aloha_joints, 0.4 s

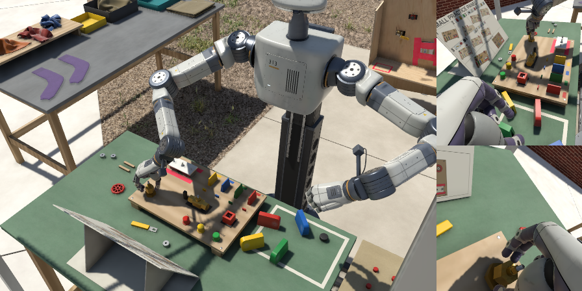R joints 64 41 -82 88 35 -93 109, 608 -293 920, 0 0 -100, 51 -86 0, 38, tips 14 20 124, 24 73 125, 6 74 125, -10 41 59, -22 41 53. L joints 62 73 -59 95 124 -74 -24, 470 302 1099, -38 -32 -87, -65 76 0, 14, tips 15 -26 125, 15 -67 126, 7 -43 74, -10 -40 66, -21 -39 59. Torso joints 788. Base. Camera 1295 532 2013, -61 -44 -65, -57 82 -3
[1.075, 1.266, -1.035, 1.664, 2.165, -1.287, -0.418, 0.14, 0.015, -0.026, 0.125, 0.015, -0.067, 0.126, 0.007, -0.043, 0.074, -0.010, -0.040, 0.066, -0.021, -0.039, 0.059, 1.120, 0.708, -1.427, 1.537, 0.616, -1.615, 1.907, 0.40, 0.014, 0.020, 0.124, 0.024, 0.073, 0.125, 0.006, 0.074, 0.125, -0.010, 0.041, 0.059, -0.022, 0.041, 0.053, 0.788, 0.000, 0.000, 0.000]

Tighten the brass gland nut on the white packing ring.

[1.075, 1.266, -1.035, 1.664, 2.164, -1.286, -0.418, 0.14, 0.015, -0.026, 0.125, 0.015, -0.067, 0.126, 0.006, -0.043, 0.074, -0.010, -0.040, 0.066, -0.022, -0.039, 0.059, 1.144, 0.945, -1.509, 1.682, 0.670, -1.001, 1.190, 0.42, 0.014, 0.019, 0.124, 0.024, 0.074, 0.125, 0.006, 0.075, 0.125, -0.010, 0.040, 0.064, -0.022, 0.039, 0.058, 0.789, 0.000, 0.000, -0.001]
